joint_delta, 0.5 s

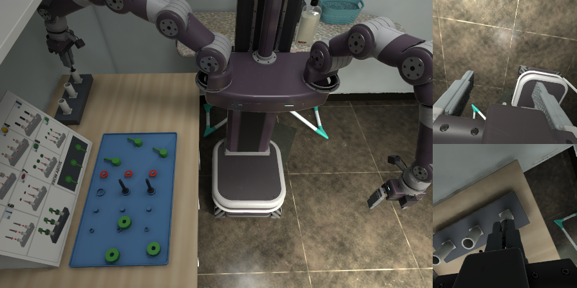R joints 102 48 9 57 0 56 3, -55 -754 926, -5 -17 -98, -97 26 0, 9. L joints 26 41 25 84 1 30 -27, 451 371 777, 0 0 -100, 0 -100 0, 94. Torso joints 639. Base. Camera 839 -183 1633, -59 0 -81, -1 100 1

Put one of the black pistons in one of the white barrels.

R496506486514482494588497 L500499500501500499500500 B500500500
